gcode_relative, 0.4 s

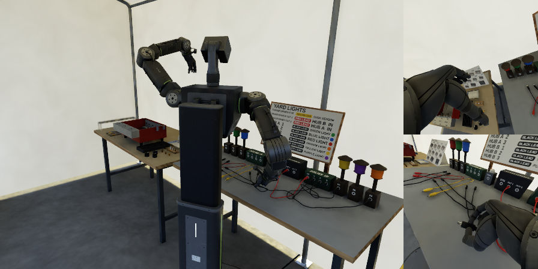R 156 -220 878, 2 53 -85, 100 -7 -1, 2, tips 14 27 90, 17 46 92, 6 38 53, -8 36 47, -18 35 43. L 480 304 1465, 0 0 -100, -100 0 0, 81, tips 13 10 103, 18 -89 104, 3 -90 105, -11 -90 102, -24 -88 86. Base. Camera -1211 -461 1570, 89 37 -28, 38 -92 0

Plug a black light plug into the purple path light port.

T1 G91 G1 X-14.8 Y-51.5 Z6.0 A0.3 B-0.2 C-11.0 S0.1
T2 G91 G1 X-1.2 Y2.4 Z-0.1
